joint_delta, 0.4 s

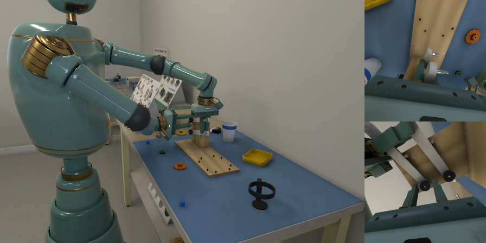R joints 58 -2 -109 79 -14 -89 -120, 493 134 125, 94 35 0, -7 20 -98, 36. L joints 83 5 -94 56 113 -96 10, 551 36 108, 0 0 -100, -94 -34 0, 8. Torso joints 412. Base. Camera 398 -1022 486, 5 95 -30, 100 -5 2

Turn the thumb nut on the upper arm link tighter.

R511495489497513496460498 L501500500501502499501499 B500500500
